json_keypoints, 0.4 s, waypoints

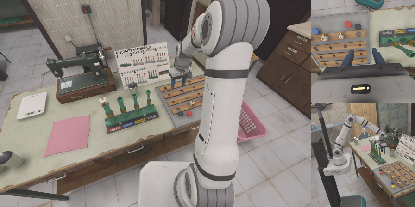R 576 27 249, -1 1 -100, -36 93 2, 57. Camera -1 151 805, 62 1 -78, 1 -100 0
{"arm": {"points": [577.3, 25.8, 369.1, 590.1, -8.4, 248.5, 562.2, 63.2, 249.7]}}

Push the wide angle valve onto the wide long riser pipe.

{"arm": {"points": [616.9, -105.0, 309.8, 630.1, -140.1, 189.4, 602.0, -67.9, 190.2]}}
